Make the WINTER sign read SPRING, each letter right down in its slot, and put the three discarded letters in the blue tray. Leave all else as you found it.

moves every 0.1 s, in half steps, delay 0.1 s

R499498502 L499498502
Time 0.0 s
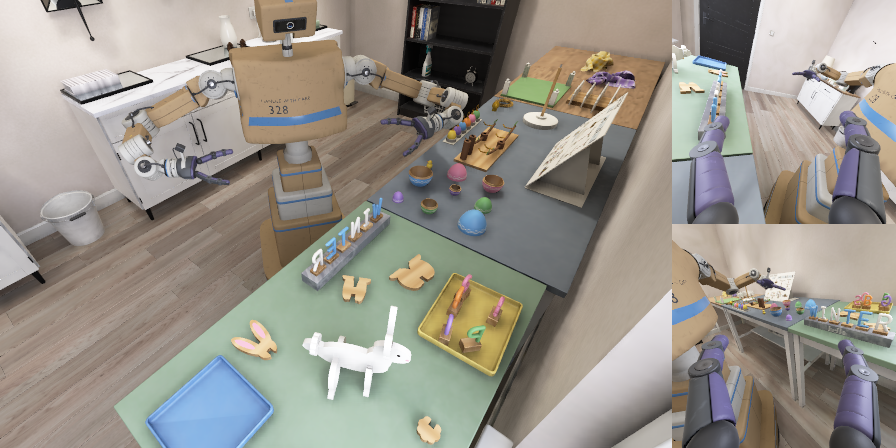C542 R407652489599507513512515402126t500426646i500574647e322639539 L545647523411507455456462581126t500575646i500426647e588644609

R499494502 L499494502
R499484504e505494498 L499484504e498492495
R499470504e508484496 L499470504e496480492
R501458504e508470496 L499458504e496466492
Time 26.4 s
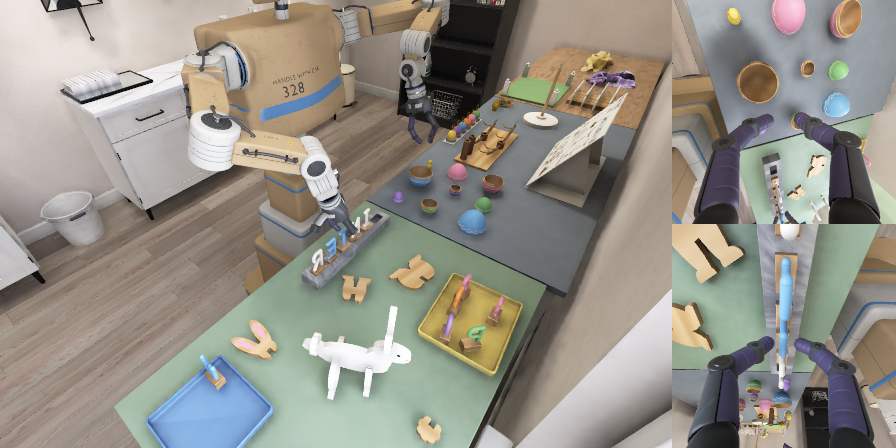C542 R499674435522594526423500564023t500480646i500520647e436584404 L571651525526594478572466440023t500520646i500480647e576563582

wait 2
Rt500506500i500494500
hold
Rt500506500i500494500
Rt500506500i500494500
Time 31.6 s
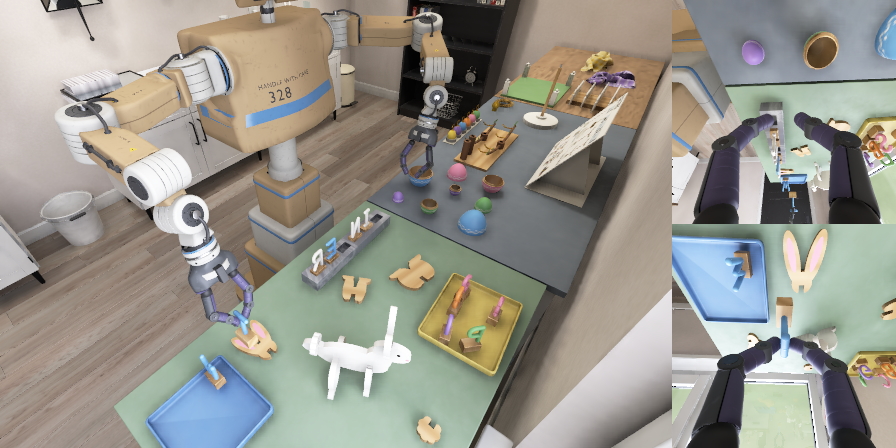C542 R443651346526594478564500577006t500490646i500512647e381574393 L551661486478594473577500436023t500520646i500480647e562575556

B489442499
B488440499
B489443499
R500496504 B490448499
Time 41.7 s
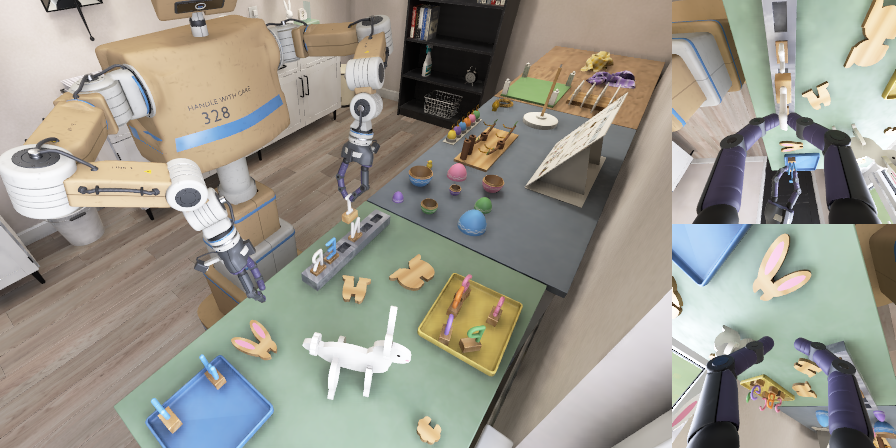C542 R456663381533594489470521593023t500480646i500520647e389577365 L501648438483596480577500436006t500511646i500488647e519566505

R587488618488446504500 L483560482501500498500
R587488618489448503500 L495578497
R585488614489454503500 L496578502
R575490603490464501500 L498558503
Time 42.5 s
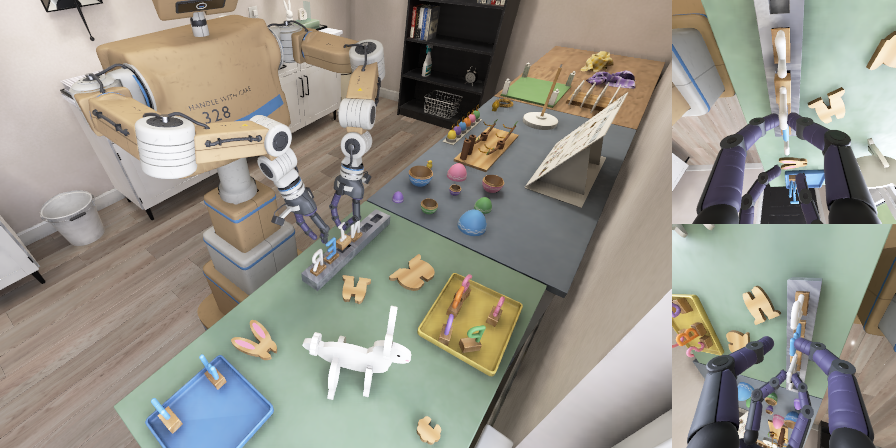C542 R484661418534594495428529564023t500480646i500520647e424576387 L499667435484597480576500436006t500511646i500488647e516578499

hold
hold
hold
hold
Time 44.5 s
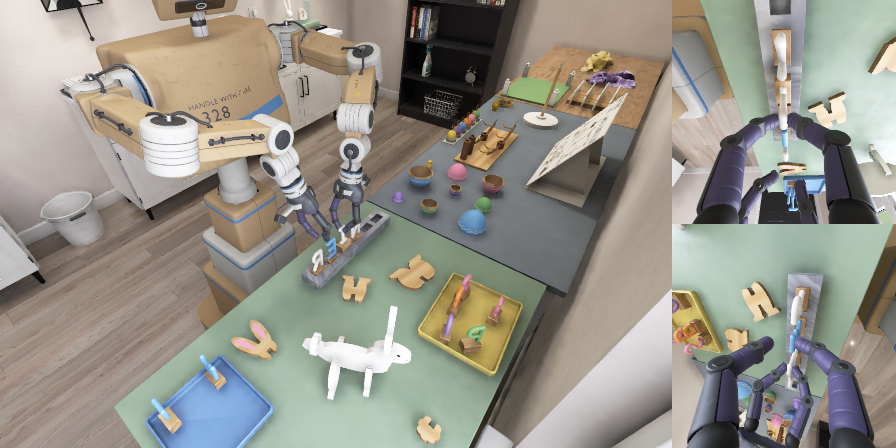C542 R484661418534594495428529564023t500480646i500520647e424576387 L498670434485597482577501437006t500511646i500488647e514580496

L497500501
L500502504496500502500
L501504506495500504500
L503502507
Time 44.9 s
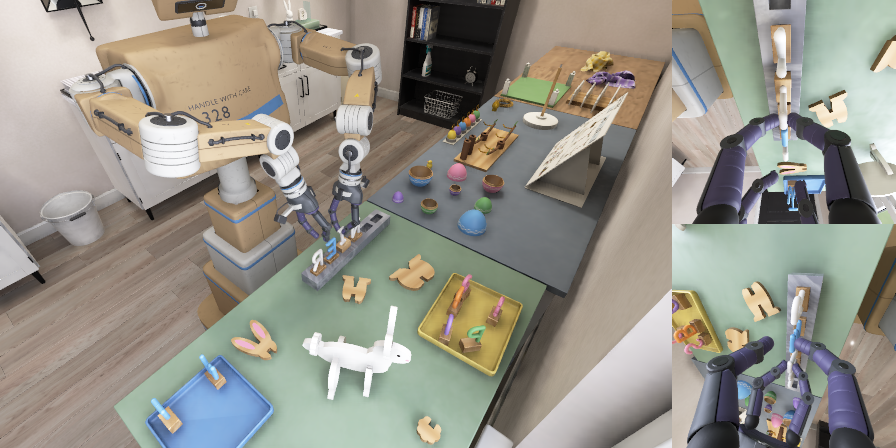C542 R484661417534594495428529564023t500480646i500520647e424576387 L498671434484597481577501437006t500511646i500488647e515581498

hold
hold
hold
hold
L501500506495500504500
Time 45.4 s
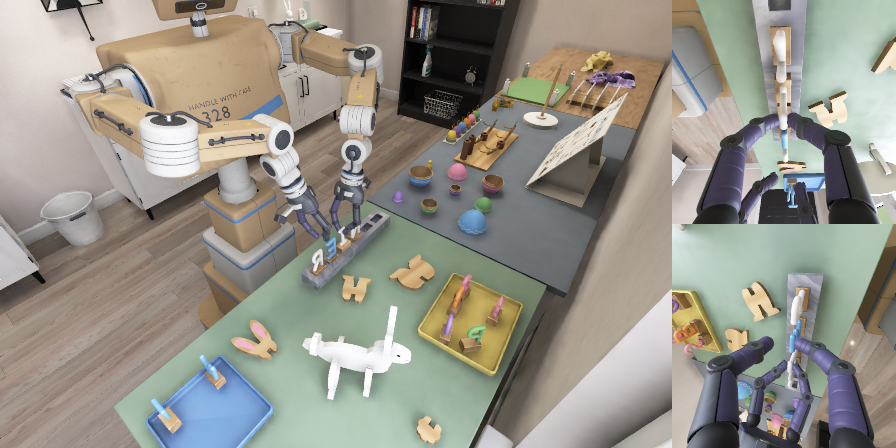C542 R484661418534594495428529564023t500480646i500520647e424576387 L499671435483597480577501437006t500511646i500488647e515581498

L505502510490500508500
L506506513490500508500
L504506509492500505500
L500508504496500502500
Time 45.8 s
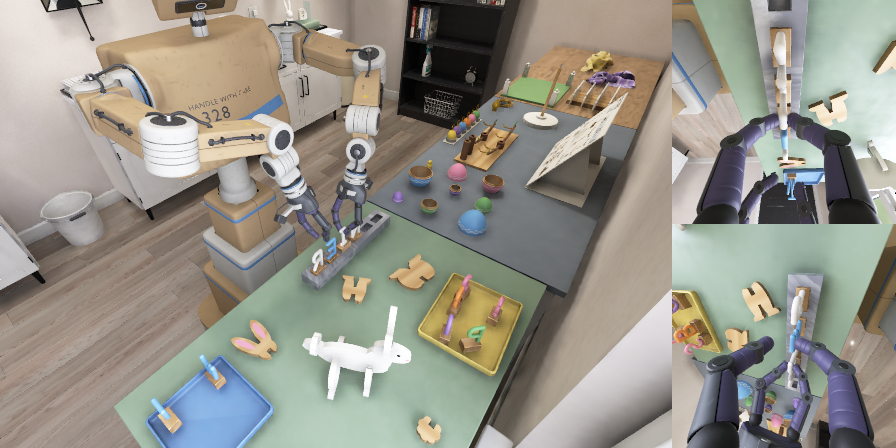C542 R484661418534594495428529564023t500480646i500520647e424576387 L500672436479595475577501437006t500511646i500488647e519583504

L497506501
hold
L499500502
hold
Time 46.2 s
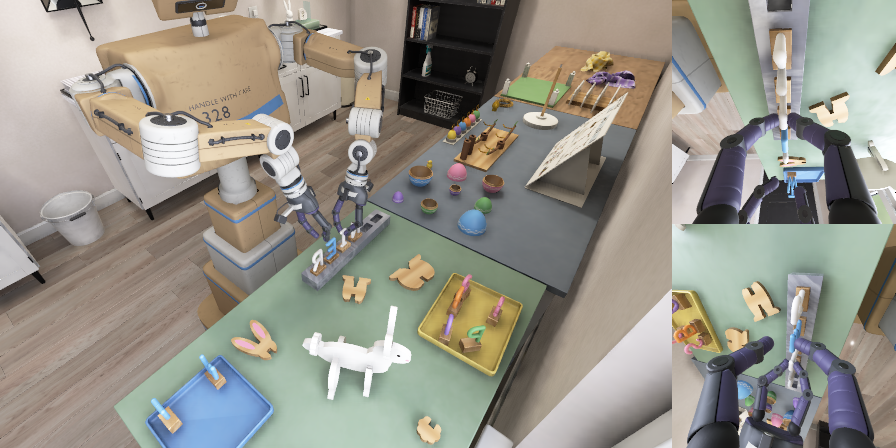C542 R484661418534594495429529564023t500480646i500520647e424576387 L500674436478594474577501437006t500511646i500488647e519584504

hold
Lt500496499i500507498
Lt500499499i500502499
Lt500501500i500499500
Lt500503500i500497500
Lt500505500i500495500
Lt500509500i500492500
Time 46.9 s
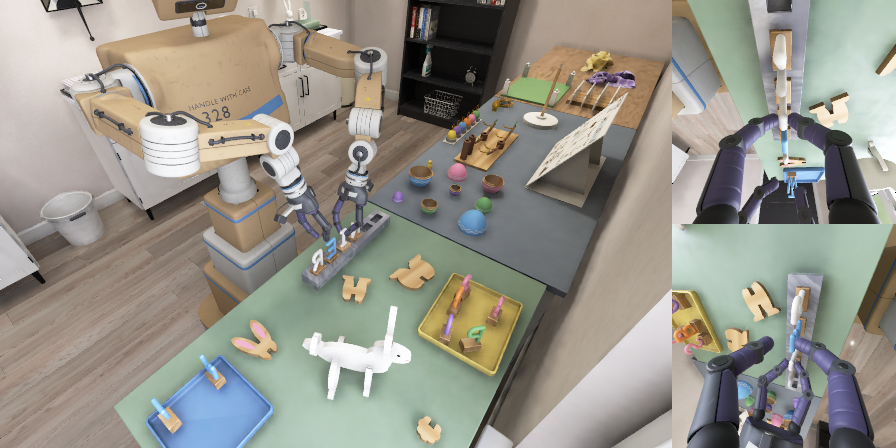C542 R484661418534594495428529564023t500480646i500520647e424576387 L500674436478594474577501437010t500513646i500486647e519584504

Lt500507500i500494500
Lt500504500i500497500
R499498502502500501500 L497494501
R509504512510498504500 L497482501
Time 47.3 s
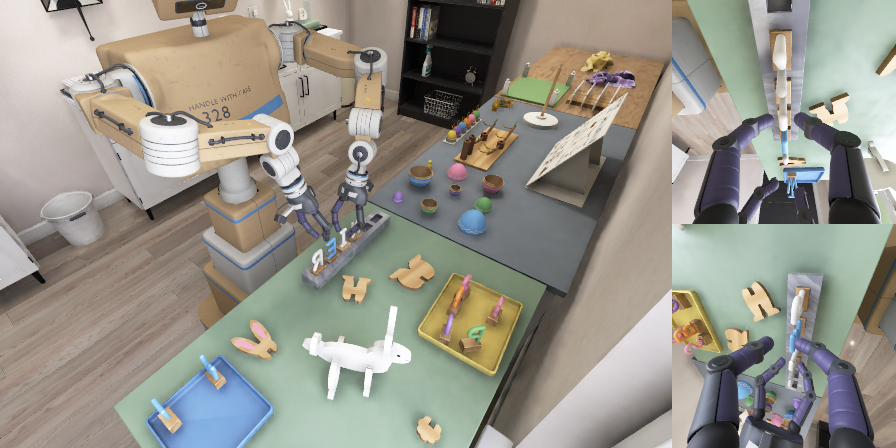C542 R484661418534594495428529564023t500480646i500520647e424576387 L500674436478594474577501437023t500520646i500480647e519584504

R518510523521496508500 L498468503
R526514530530494512500 L505458510
R528514531535494512500 L513456520
R524516529533494511500 L522460533
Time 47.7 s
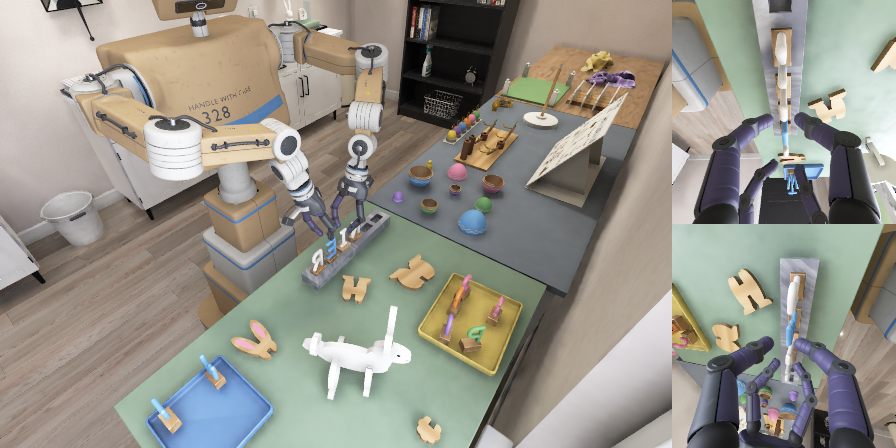C542 R488664423527596511425514565023t500480646i500520647e426580389 L501668437478594474577500437023t500520646i500480647e521580507

R518516523525496509500 L530466542
R510510514514498504500 L528474539
L520480532
L508488517
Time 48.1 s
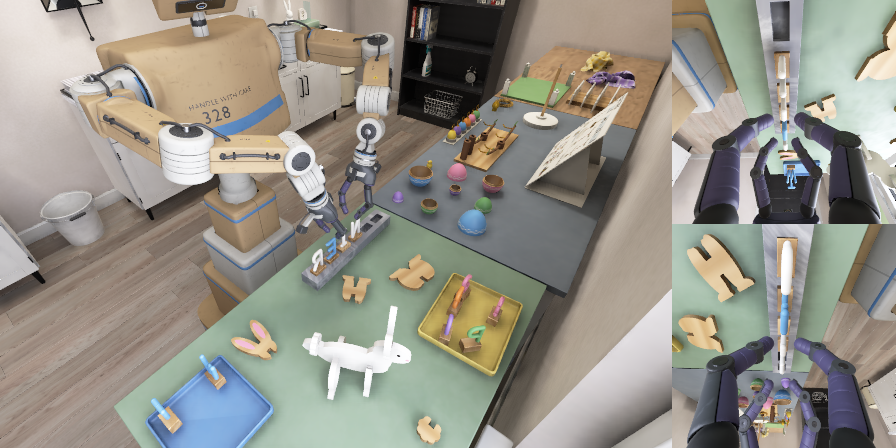C542 R492667427522594526423500564023t500480646i500520647e428583392 L507662445478594474577500437023t500520646i500480647e525576515

hold
hold
hold
hold
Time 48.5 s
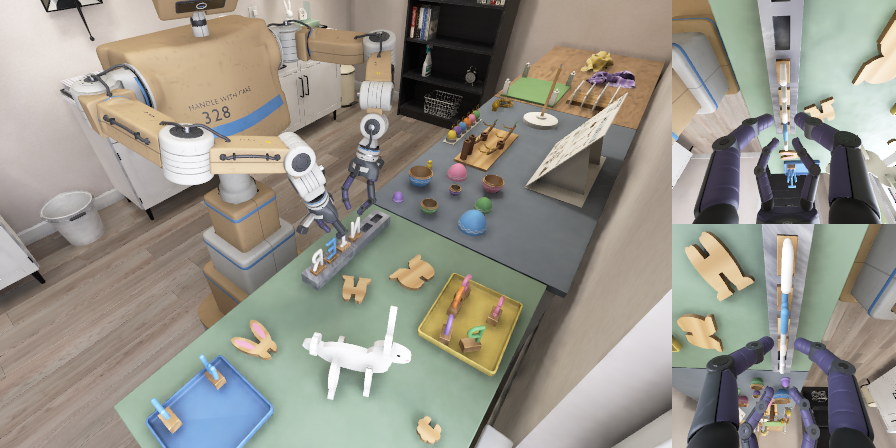C542 R492667427522594526423500564023t500480646i500520647e428583392 L508661446478594474577501437023t500520646i500480647e526576515

hold
hold
hold
L496498500
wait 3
R496512502
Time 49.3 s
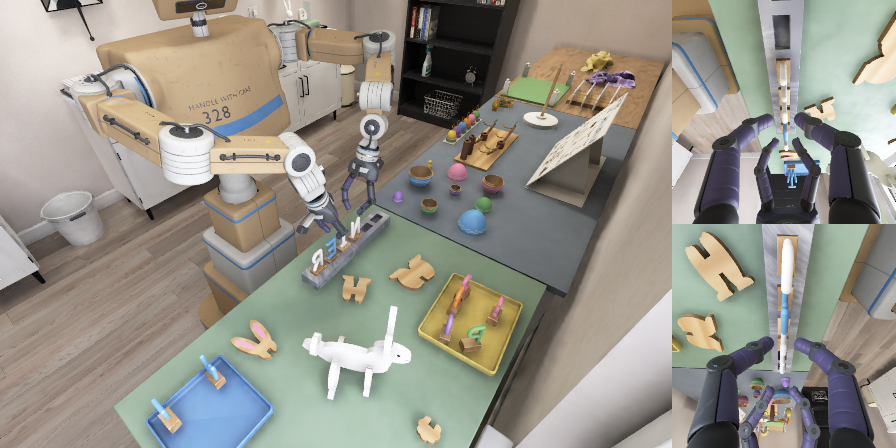C542 R492667427522594526423500564023t500480646i500520647e428583392 L507661446478594474577501437023t500520646i500480647e526576515

R498526503500498500500
R499532502
R497526501
R494514501
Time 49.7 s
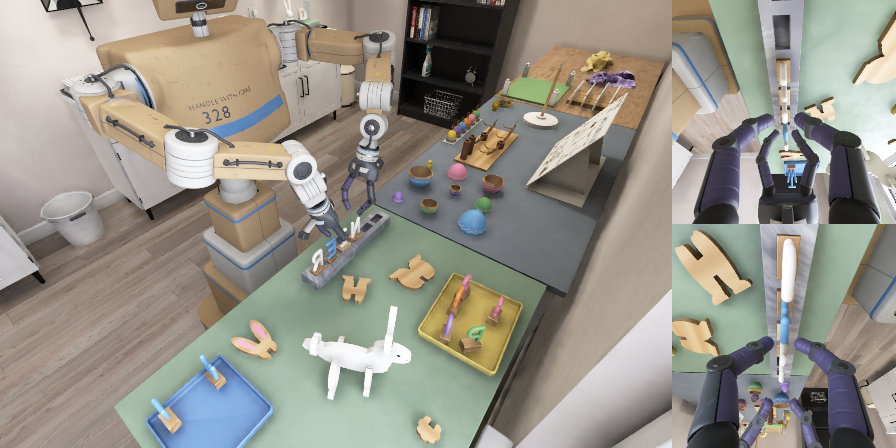C542 R492673427521594527423500563023t500480646i500520647e428587394 L507661446478594474577501437023t500520646i500480647e526576515

R497504501
hold
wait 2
Rt500505500i500494500
hold
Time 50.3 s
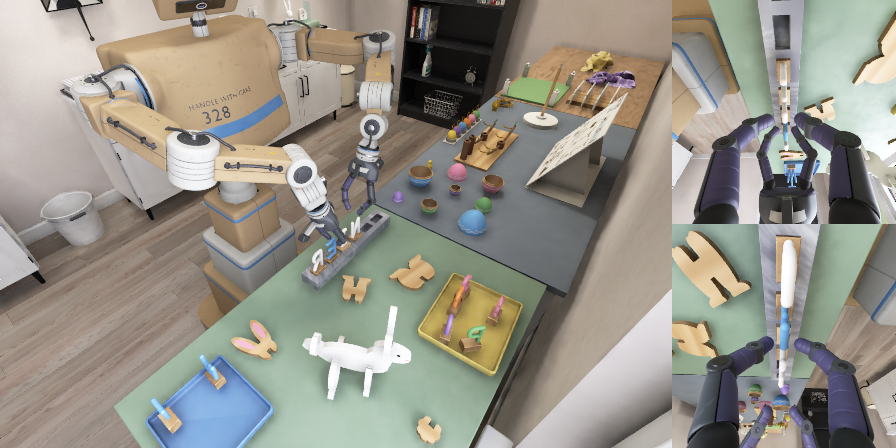C542 R492674427521594527423500563023t500480646i500520647e428587394 L507661446478594474577501437023t500520646i500480647e526576515

Rt500505500i500494499
Rt500505500i500494499
Rt500505500i500494500
Rt500505500
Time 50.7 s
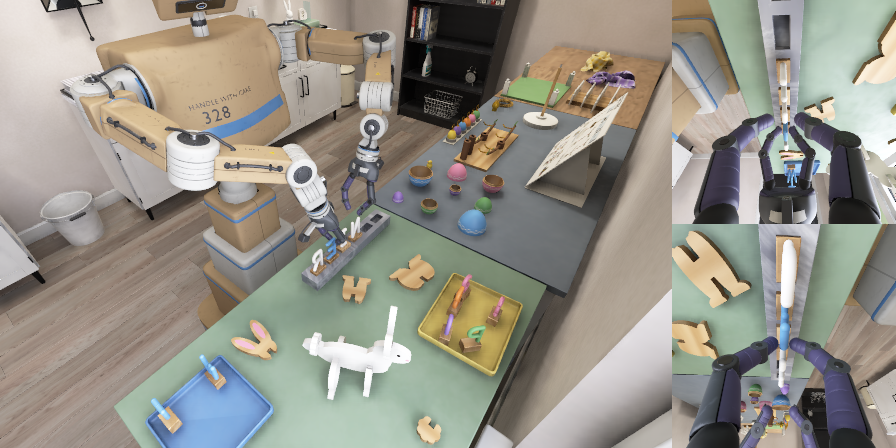C542 R492674427522594527423500563009t500487646i500512646e428587394 L507661446478594474577501437023t500520646i500480647e526576515

Rt500501499i500499499
Rt500504498i500494497
R497490501i500493496 L501504506
R497478501t500505498i500492497 L510516514
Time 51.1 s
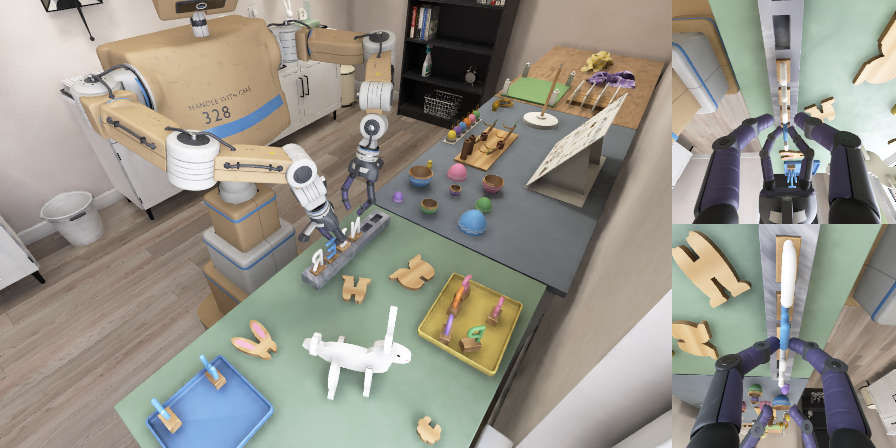C542 R492674427521594527423500563007t500488646i500511646e428587394 L507661446478594474577501437023t500520646i500480647e526576515

R497458501 L516524519497502501500
R497440501 L518524521
R496422502 L513518517497500501500
R496408500 L504508509
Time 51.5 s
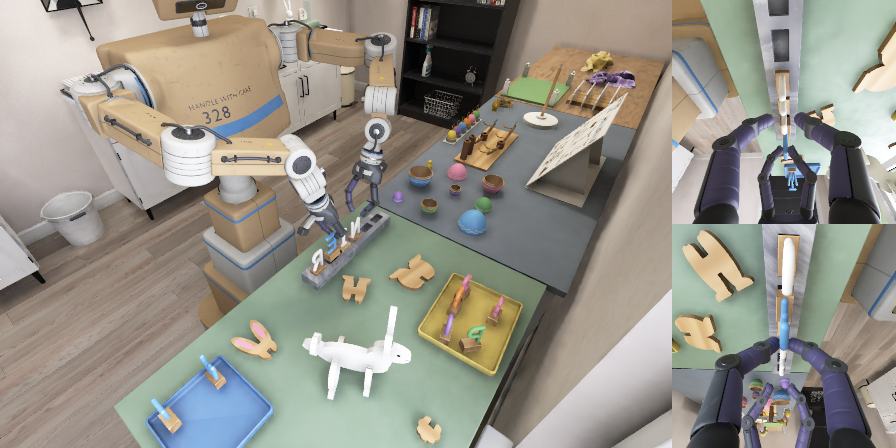C542 R492664427522594526423500563006t500488646i500511646e428581391 L511666449477594473577500436023t500520646i500480647e527579519

R490412494500502500500e493440489
R483428482500508500500e484452481
R468450461500514500500 Le498492492
R448468432501522503500
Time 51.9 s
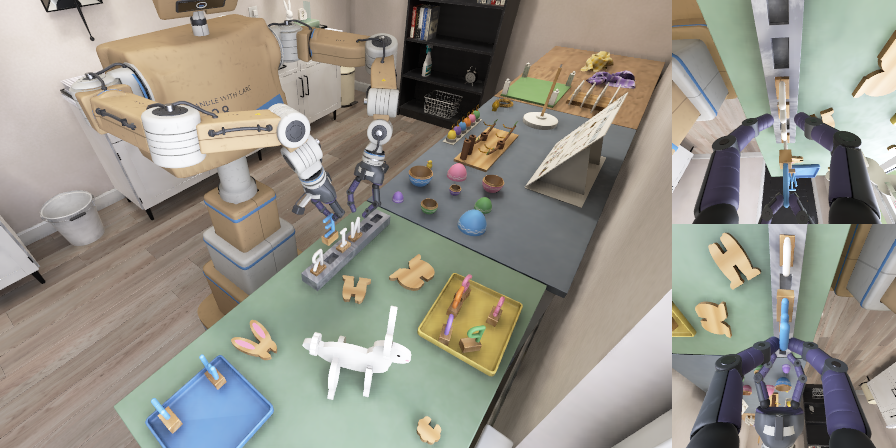C542 R490649425523594525425501566006t500488646i500511646e423571386 L511667450477594473577500436023t500520646i500480647e527579519

R432480408501530503500
R425492401499536502500
R422496398499542502500
R422498398501546503500
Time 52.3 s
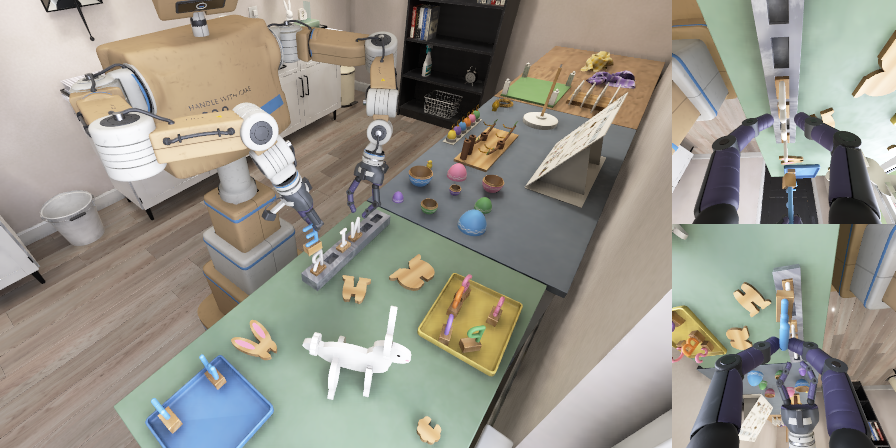C542 R477645406528594519442501582006t500488646i500511646e406571372 L511667450477594473577500436023t500520646i500480647e527578519

R421498396501550503500
R422498398499552502500
R426498400499552502500
R426498400500554504500e423496480
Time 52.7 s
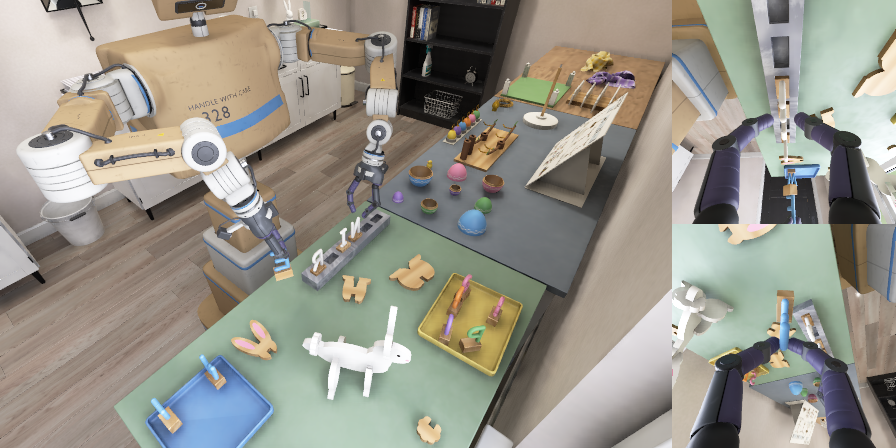C542 R461645384532594508475500597006t500488646i500511646e385573364 L511667449477594473577500436023t500520646i500480647e527578519

R426498400500554504500
R426496400499554502500
R426498400499552502500
R429496399499550502500
